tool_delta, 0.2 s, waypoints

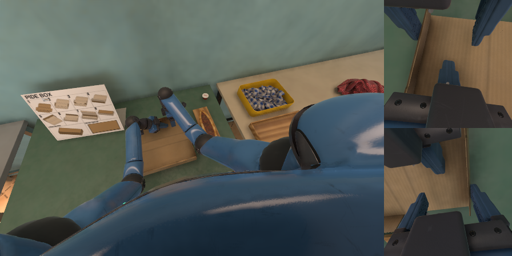R -133 710 451, 1 100 -3, -31 3 95, 80. L -178 749 426, 63 71 31, 30 15 -94, 0. Base. Camera 769, 0 88 48, 100 0 0

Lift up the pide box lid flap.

R500502502500500500499 L490502511499498499500 B500500500
